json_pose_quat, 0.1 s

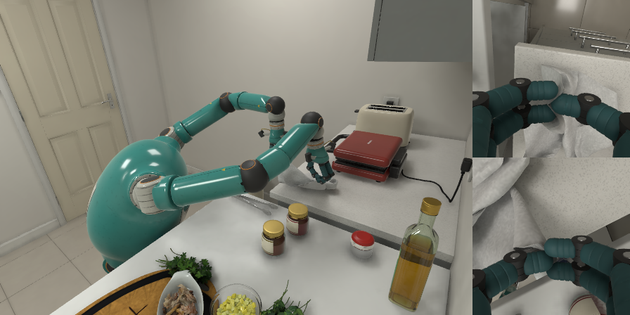R 670 -152 98, 20 -2 -98, 36 -93 9, 0, tips 0 -7 129, 12 3 131, -12 3 131. L 552 3 119, 6 -4 -100, 64 77 1, 0, tips 0 9 129, 12 -3 130, -12 -3 130. Camera 304 -970 614, 6 90 -43, 99 -10 -7
{"right": {"position": [0.670, -0.152, 0.098], "rotation": [0.027, 0.978, 0.186, 0.095], "gripper": 0.000, "thumb": [0.000, -0.007, 0.129], "index": [0.012, 0.003, 0.131], "middle": [-0.012, 0.003, 0.131]}, "left": {"position": [0.552, 0.003, 0.119], "rotation": [0.032, 0.340, 0.940, -0.007], "gripper": 0.000, "thumb": [0.000, 0.009, 0.129], "index": [0.012, -0.003, 0.130], "middle": [-0.012, -0.003, 0.130]}}

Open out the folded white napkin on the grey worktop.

{"right": {"position": [0.682, -0.158, 0.119], "rotation": [0.045, 0.959, 0.252, 0.123], "thumb": [0.000, -0.001, 0.125], "index": [0.012, -0.003, 0.127], "middle": [-0.012, -0.003, 0.127]}, "left": {"position": [0.557, 0.005, 0.134], "rotation": [0.046, 0.344, 0.938, -0.008], "thumb": [0.000, 0.002, 0.125], "index": [0.012, 0.003, 0.127], "middle": [-0.012, 0.003, 0.128]}}
